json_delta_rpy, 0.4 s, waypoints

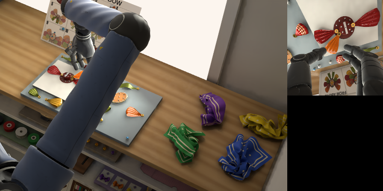R 666 320 55, 1 0 -100, 2 100 0, 51, tips 0 -38 177, 15 35 178, -15 35 178. Camera -128 -841 1416, 48 48 -73, 76 -64 8

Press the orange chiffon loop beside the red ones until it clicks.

{"arm": {"position": {"x": 1.9, "y": -0.6, "z": 11.9}, "rotation": {"roll": 0.1, "pitch": 0.1, "yaw": -0.3}, "grip": 0.31, "thumb": {"thumb_x": 0.0, "thumb_y": 2.5, "thumb_z": 0.4}, "index": {"index_x": 0.0, "index_y": -0.2, "index_z": 0.0}, "middle": {"middle_x": 0.0, "middle_y": 0.5, "middle_z": -0.7}}}
